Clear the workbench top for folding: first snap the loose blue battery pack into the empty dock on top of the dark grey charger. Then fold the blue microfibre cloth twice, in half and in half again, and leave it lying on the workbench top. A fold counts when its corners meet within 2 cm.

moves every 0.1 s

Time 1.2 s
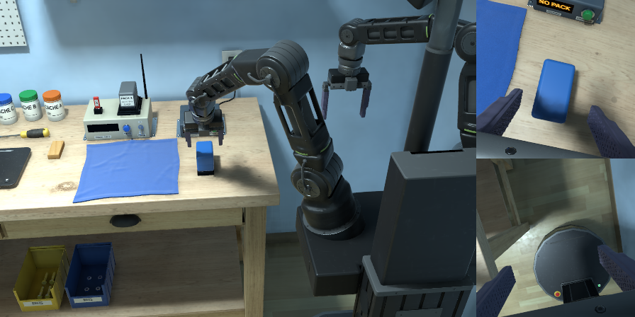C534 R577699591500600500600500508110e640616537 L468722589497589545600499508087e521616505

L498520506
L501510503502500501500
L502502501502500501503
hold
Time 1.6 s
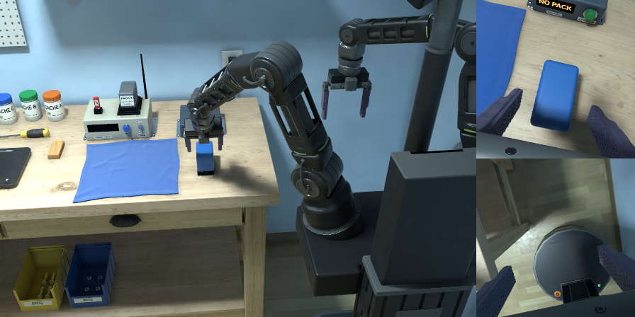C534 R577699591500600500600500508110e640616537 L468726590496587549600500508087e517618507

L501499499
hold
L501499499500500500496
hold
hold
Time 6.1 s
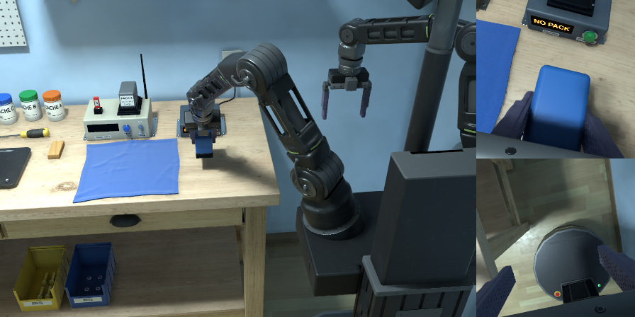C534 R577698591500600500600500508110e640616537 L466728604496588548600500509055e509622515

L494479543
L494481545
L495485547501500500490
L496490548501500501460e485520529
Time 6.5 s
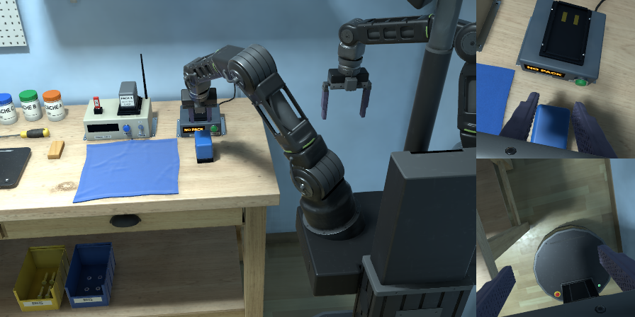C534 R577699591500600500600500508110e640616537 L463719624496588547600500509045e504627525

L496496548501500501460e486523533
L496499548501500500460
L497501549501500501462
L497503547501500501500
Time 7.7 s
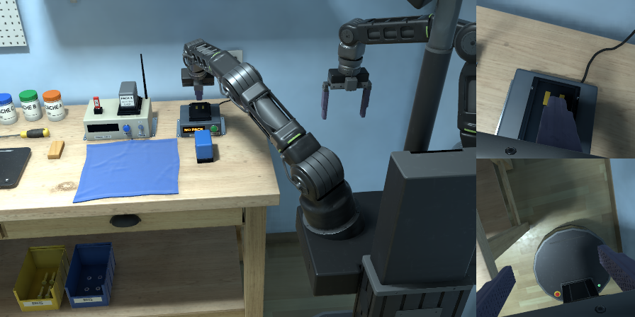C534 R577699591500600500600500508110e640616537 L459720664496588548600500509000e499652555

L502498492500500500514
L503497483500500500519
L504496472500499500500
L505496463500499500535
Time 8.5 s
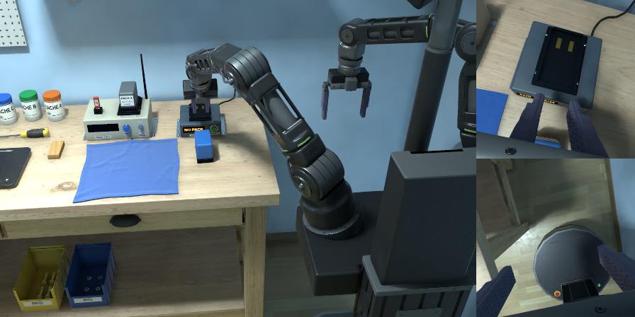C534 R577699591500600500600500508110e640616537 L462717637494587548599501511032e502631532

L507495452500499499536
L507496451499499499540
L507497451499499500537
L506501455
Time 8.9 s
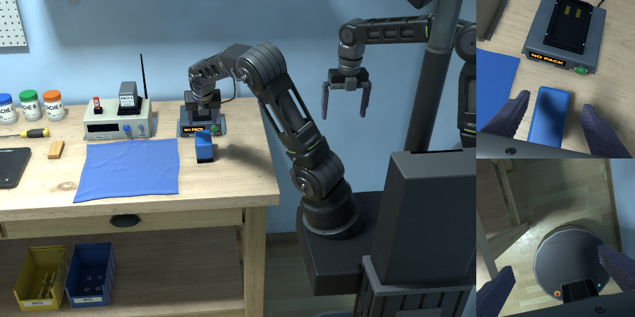C534 R577699591500600500600500508110e640616537 L465716613493587548599501514072e509622516

L504513469499499499500
L502523484499499499509
L501522495
L501514501
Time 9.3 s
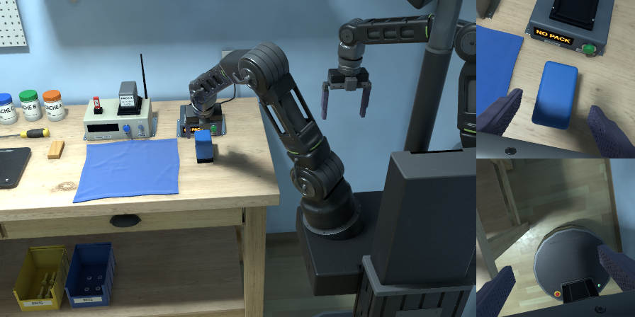C534 R577699591500600500600500508110e640616537 L466725607493588548599500514086e511621514

L501506501
L501501500
hold
hold
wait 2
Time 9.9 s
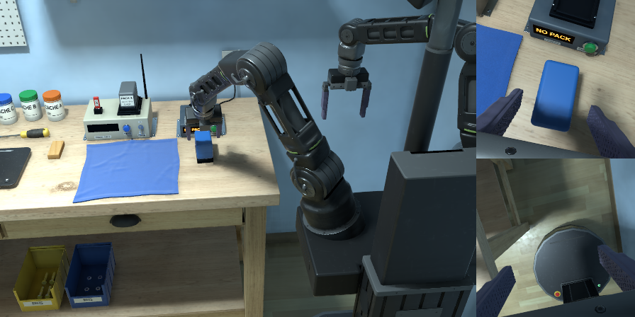C534 R577699591500600500600500508110e640616537 L466726608493588548599500514086e509622515

L501505503500500500503
L500512507500500500496
L499518510
L499522511501500501493
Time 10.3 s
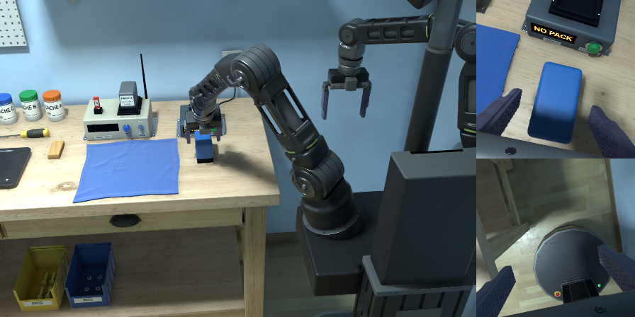C534 R577699591500600500600500508110e640616537 L465731611493588547599500514089e506624519

L500522511
L500520511500500500496
L500514508
L500508504
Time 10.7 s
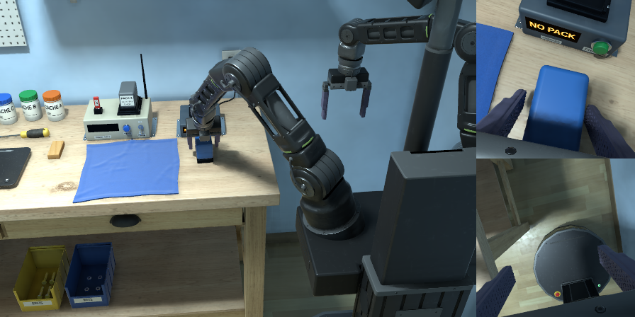C534 R577699591500600500600500508110e640616537 L465741616493588548599500514078e501629525

hold
hold
L501499499
L501499499501500500460
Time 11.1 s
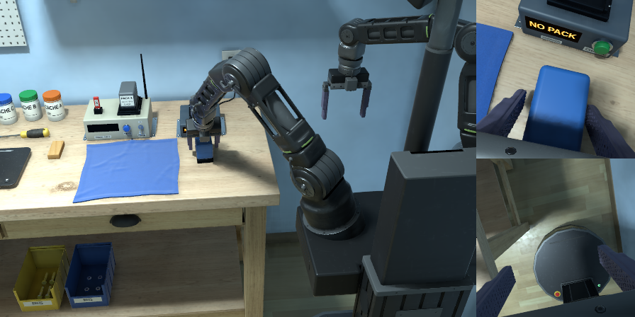C534 R577699591500600500600500508110e640616537 L465742616493588548599500514078e501629525

L501499499500500500460
L501499499500500500460
hold
L501499499500500500460
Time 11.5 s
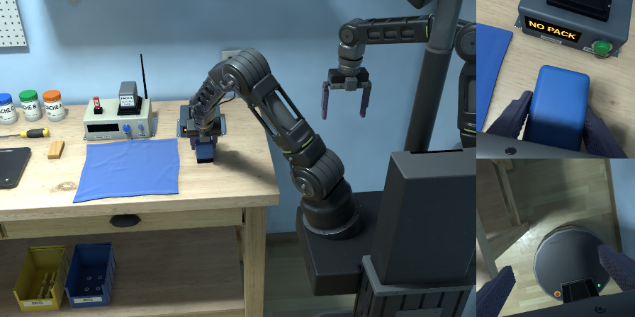C534 R577699591500600500600500508110e640616537 L465742616493587548599500514056e501629525

L501498499500500500460
L501498499500500500490
L501498499500500500490
L501498499500500500490
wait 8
L501497499
hold
hold
L501486501
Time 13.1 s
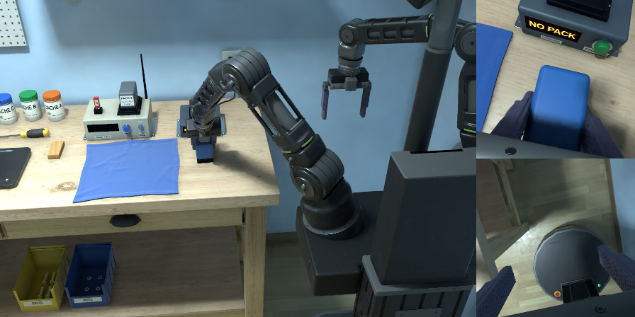C534 R577699591500600500600500508110e640616537 L465741616494588548599500514055e501629525

L500473503
L500463508
L499458515501501501500
L496459526500503501500
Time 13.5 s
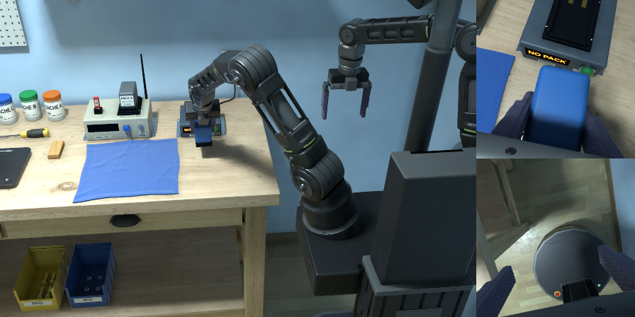C534 R577699591500600500600500508110e640616537 L464725622493587548599500513055e505626523

L494464537500504500500
L494477546501503500500
L496488551501502500500
L497495553
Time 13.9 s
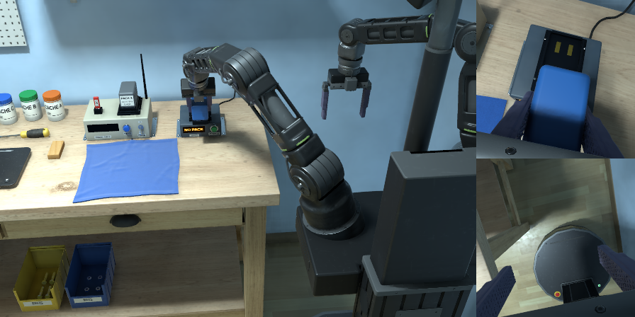C534 R577699591500600500600500508110e640616537 L461718643497588547600499509055e501633535

L497499552
L497500546
L497500537
L498499524
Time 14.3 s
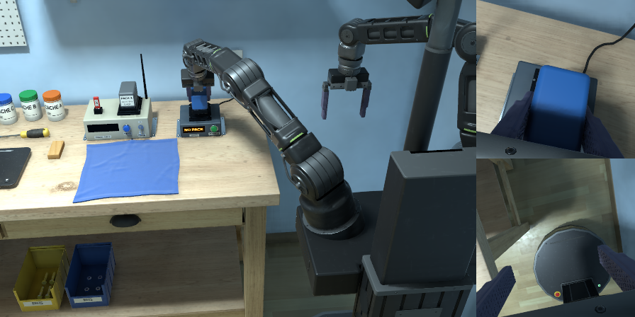C534 R577699591500600500600500508110e641616537 L459719662497588547600499509055e500648553

L500498512
L500497504501500501500
hold
L501497499
hold
L501498499
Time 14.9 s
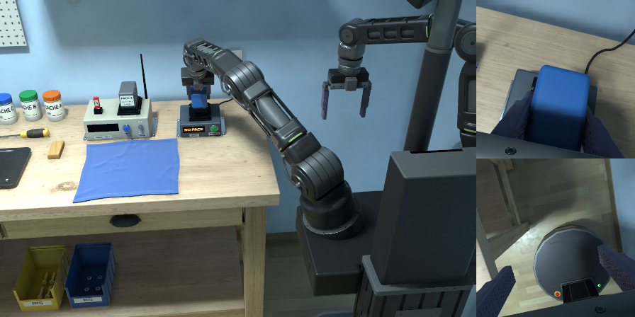C534 R577699591500600500600500508110e640616537 L459719664496587548600500509055e500651556

L502503499
L501508499
L501510498
L501509498
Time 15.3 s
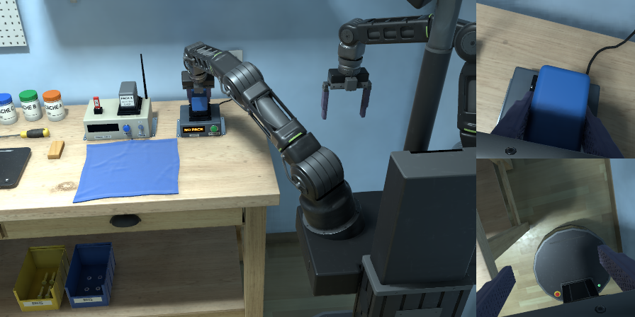C534 R577699591500600500600500508110e640616537 L459723664496588548600500509055e500652556

L501507499
L501506499
L501507499
hold
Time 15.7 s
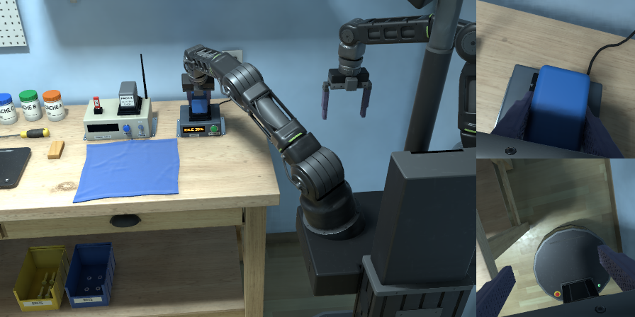C534 R577698591500600500600500508110e640616537 L459724664496587548600500509055e500653556

hold
L501503499
L501499499
L501497499
L501495499
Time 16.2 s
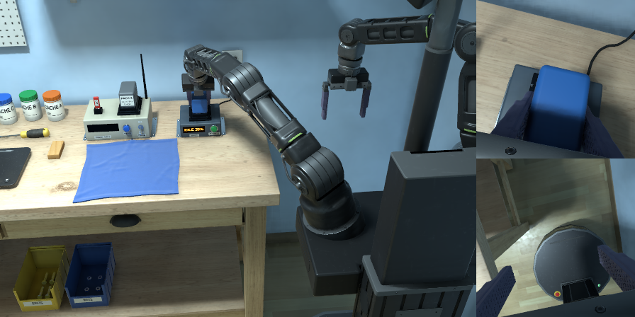C534 R577699591500600500600500508110e640616537 L459724664496587548600500509055e500652556

hold
hold
L501497499500500500525
L501498499
L501499499
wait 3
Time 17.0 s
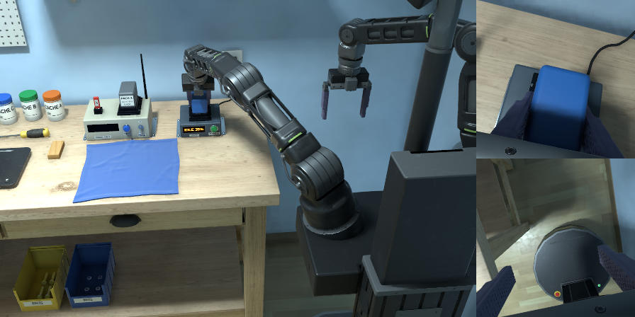C534 R577699591500600500600500508110e640616537 L459724664496588548600500509055e500652556

hold
hold
hold
L502499499
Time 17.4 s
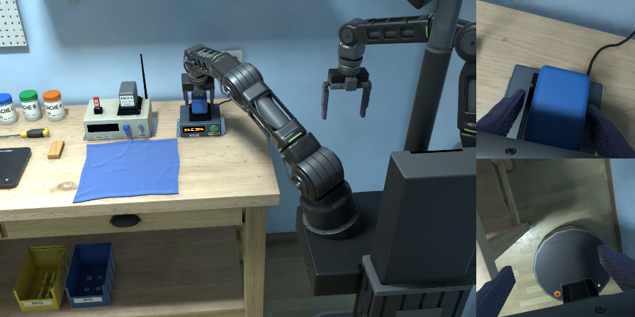C534 R577699591500600500600500508110e640616537 L459724664496587548600500509080e500652556

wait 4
L501499499
hold
L501499498
hold
L501499499
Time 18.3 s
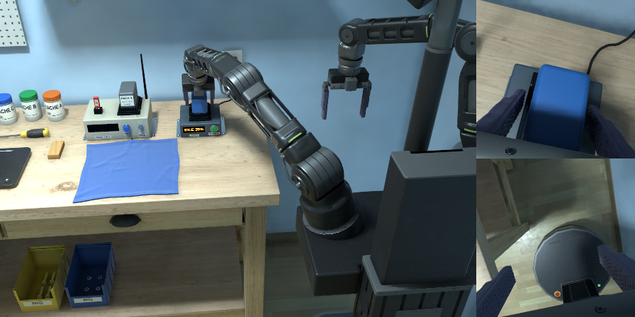C534 R577699591500600500600500508110e640616537 L459725664496588548600500509080e500652556

hold
L501493496
L502483491
L502471485
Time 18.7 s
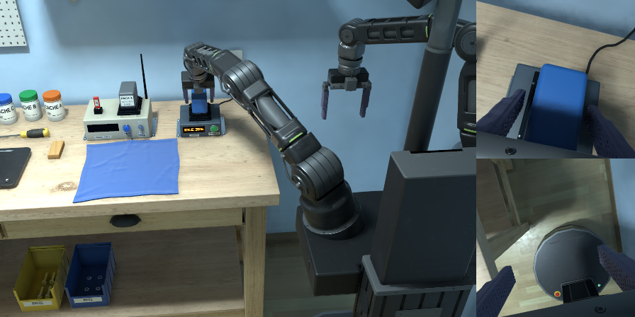C534 R577699591500600500600500508110e640616537 L459720661496587548600500509080e500650554

L503462478
L504464467500500500487
L504477455
L502492452499495499479
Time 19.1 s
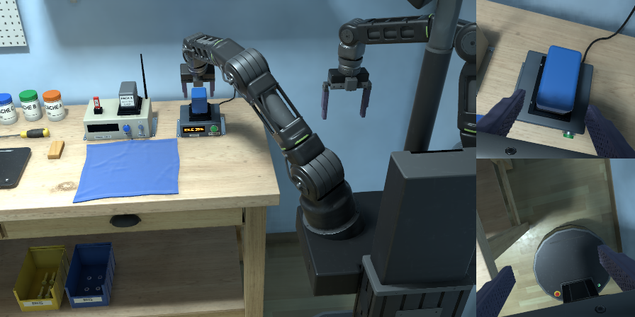C534 R577699591500600500600500508110e640616537 L460708648495587549600501509080e502636541

L498503457498488498500
L494509466497484497480
L493511475497483496500
L492511480497482497496
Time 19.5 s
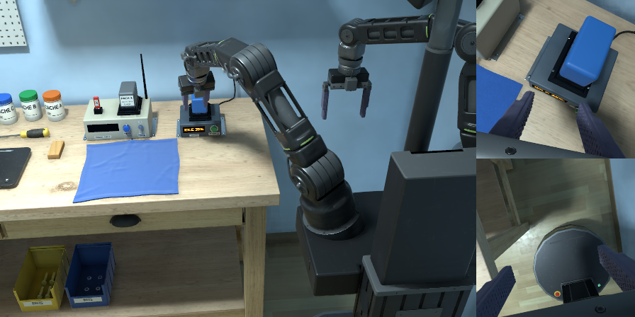C534 R577699591500600500600500508110e640616537 L457712632488589544594496534055e505628531

L492509483497482497500
L492509485497482497500
L493510485497482497500e499501501
L493510484497482497500
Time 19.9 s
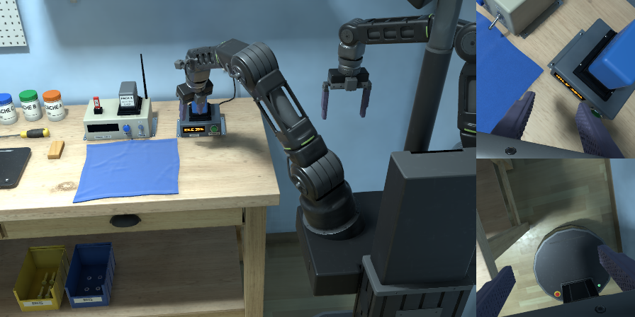C534 R577699591500600500600500508110e640616537 L454717626481592535581494559055e506628531

L492510484497482497500
L493510485497482497496
L492510485497482498500
L493509485498482498495
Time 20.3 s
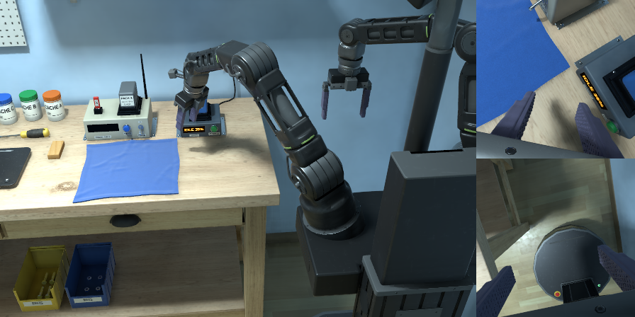C534 R577699591500600500600500508110e640616537 L450722619476594525561494579051e506628533

L493509484498482497505
L493510484497482497500
L493510484497482497500
L493510484497482498497
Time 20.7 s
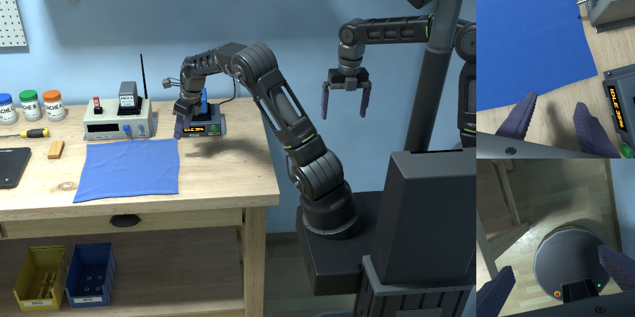C534 R577699591500600500600500508110e640616537 L446727612475596515536495593047e506630536

L493511484497482498507
L492512483498482497500
L491513482498482497500
L492515481498483497500
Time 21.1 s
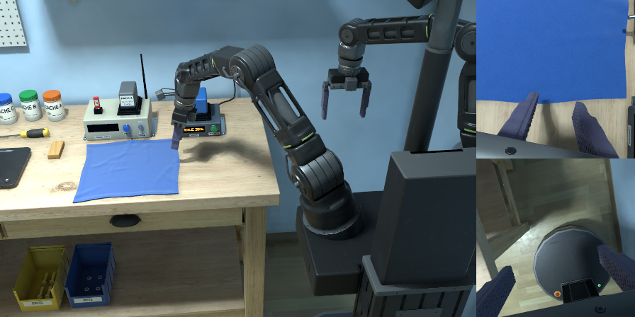C534 R577699591500600500600500508110e640616537 L443732606477597506512497599047e505633539

L492518481498485498500
L492516483498488499500
L495511488499491499500
L498505493499495499500
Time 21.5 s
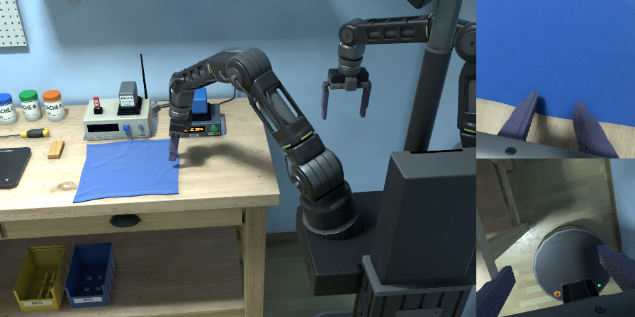C534 R577699591500600500600500508110e640616537 L439740599479598499491500600047e503635542

hold
hold
hold
L501508499
L501517500
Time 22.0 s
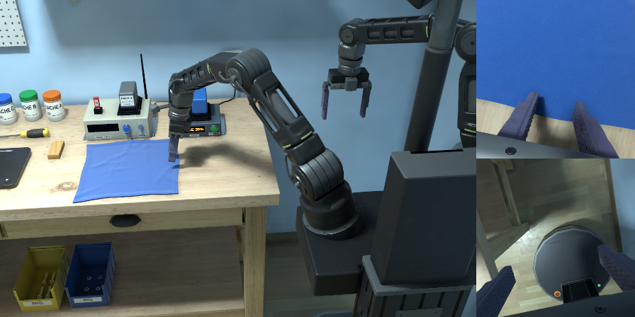C534 R577699591500600500600500508110e640616537 L439741598479598498491500600047e502636542

L501519500
L501514499
L501507499501501501500
hold
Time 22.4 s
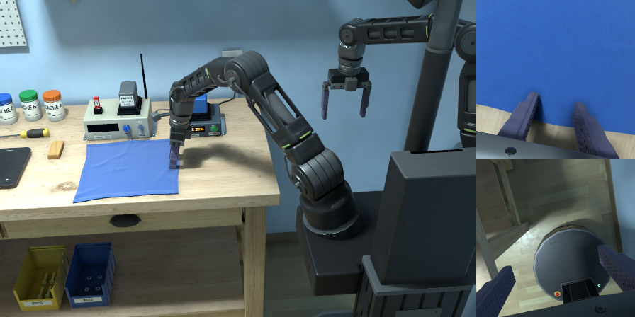C534 R577698591500600500600500508110e640616537 L439747599479598498492500600047e501638544

L501502499500500500490
L501502499500500500490
L501502499500500500490
hold
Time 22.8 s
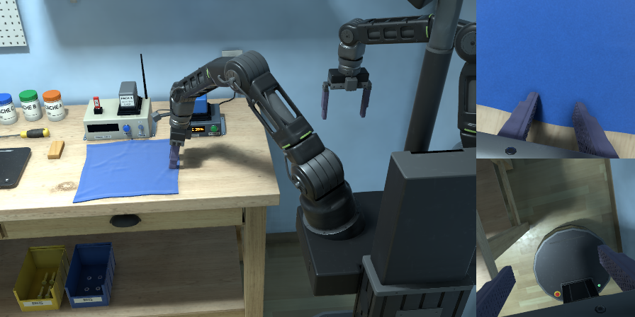C534 R577699591500600500600500508110e640616537 L439747599479598498492500600047e501639544

hold
L501502499500500500490
L501502499500500500490
L501502498500500500490
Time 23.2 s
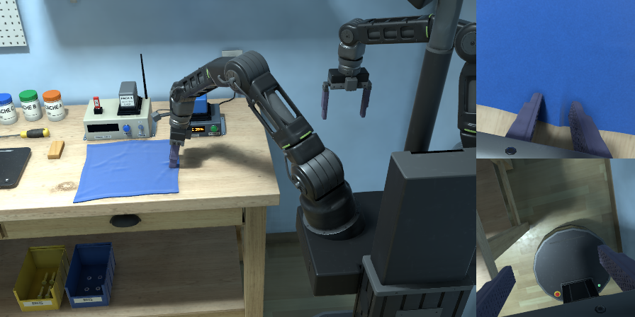C534 R577699591500600500600500508110e640616537 L439747599479598498492500600033e501639544

L501502498500500500490
L501502499500500500490
L501502499500500500490
L501502499500500500491
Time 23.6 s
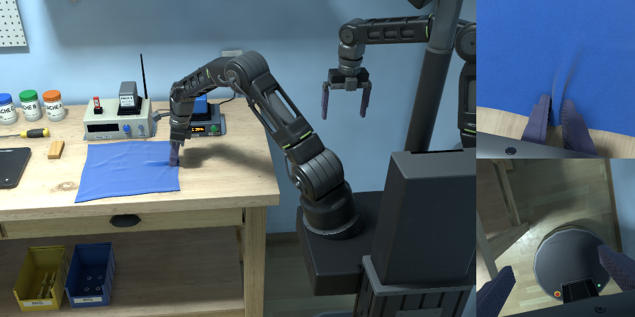C534 R577699591500600500600500508110e640616537 L439747599479598498491500600018e501639544

L501502499500500500491
L501502499500500500494
L501502498500500500495
hold
hold
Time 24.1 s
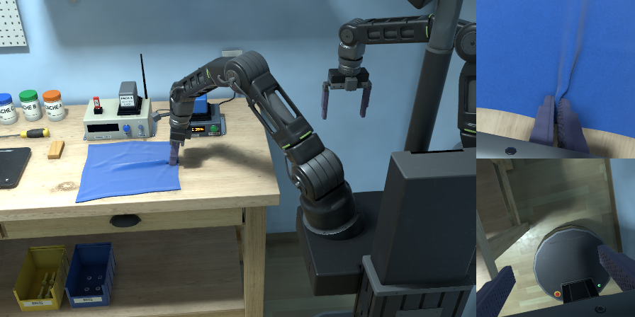C534 R577699591500600500600500508110e640616537 L439747599479598498491500600007e501639544

hold
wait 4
L510498499
L520495499
L532495499
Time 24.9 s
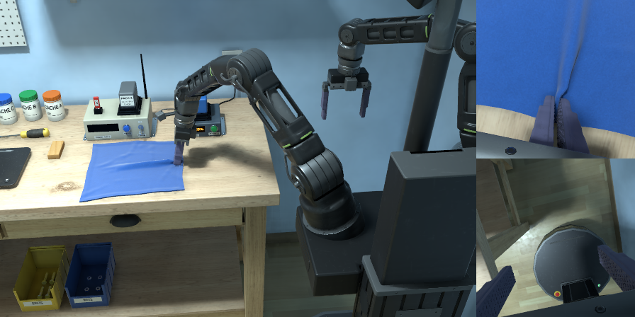C534 R577699591500600500600500508110e640616537 L444746599479598498491500600007e503637543

L540495499
L546497500
L549498500
L550499499
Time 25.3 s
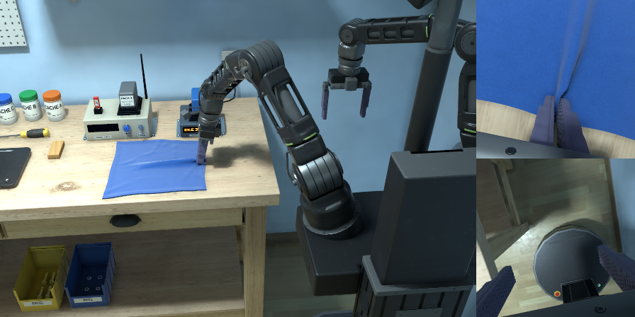C534 R577699591500600500600500508110e640616537 L465746599479598499491500600007e510630540

L550499500
L550499500
L550499499
L550500499
